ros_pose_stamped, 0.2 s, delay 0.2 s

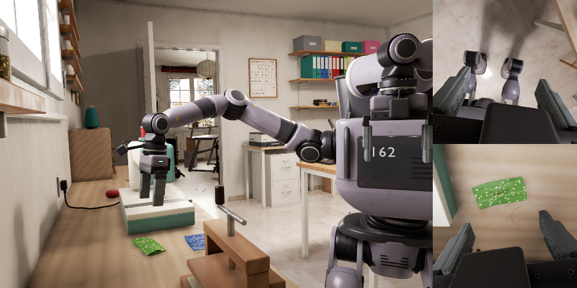R 421 -640 905, 10 -7 -99, 55 84 -1, 94. L 402 -39 1032, 0 0 -100, 0 -100 0, 94. Camera 1129 -111 1120, -91 -41 -8, -41 91 -3
right_pose: {position: {x: 0.4213, y: -0.6400, z: 0.9049}, orientation: {x: 0.285, y: 0.956, z: -0.021, w: 0.059}}
right_gripper: {position: 0.0937}
left_pose: {position: {x: 0.4019, y: -0.0391, z: 1.0323}, orientation: {x: 1.000, y: 0.001, z: 0.000, w: 0.000}}
left_gripper: {position: 0.0940}

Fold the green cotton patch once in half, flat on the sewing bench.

finished: true
